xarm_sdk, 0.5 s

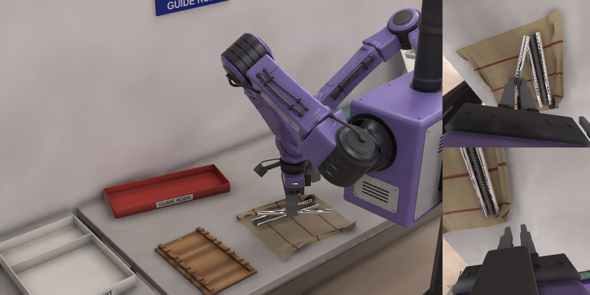R 424 -112 862, 1 0 -100, 97 -24 1, 20. L 354 63 859, 0 0 -100, 73 -68 0, 12. Base. Camera -582 1209 1815, 64 -61 -46, -70 -72 -2
right.set_servo_cartesian([424.4, -112.2, 861.9, 179.6, -0.3, 76.4])
right.set_gripper_position(182)
left.set_servo_cartesian([354.3, 63.2, 859.1, 179.8, 0.0, 47.2])
left.set_gripper_position(109)
base.move(0.0, 0.0, 0.0)

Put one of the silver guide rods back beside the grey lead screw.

right.set_servo_cartesian([424.1, -112.0, 862.2, 179.6, -0.3, 76.4])
right.set_gripper_position(177)
left.set_servo_cartesian([391.4, 49.2, 857.1, 179.9, 0.1, 65.6])
left.set_gripper_position(73)
base.move(0.1, 0.0, 0.0)
